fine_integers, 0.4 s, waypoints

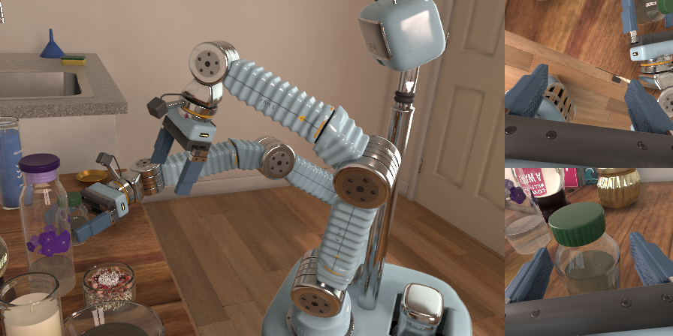R 543 441 822, 23 96 -18, 97 -23 0, 94. L 336 379 960, 33 10 -94, 82 -52 23, 94. Camera -99 1082 1303, 34 -87 -37, -92 -38 6
54318,44074,82230,-15242,-12045,-12741,9400,33571,37926,95988,26227,15037,5196,9366

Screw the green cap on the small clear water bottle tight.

50639,34946,85079,-16809,-13240,-11445,9305,33545,37913,96010,26225,15042,5200,9366
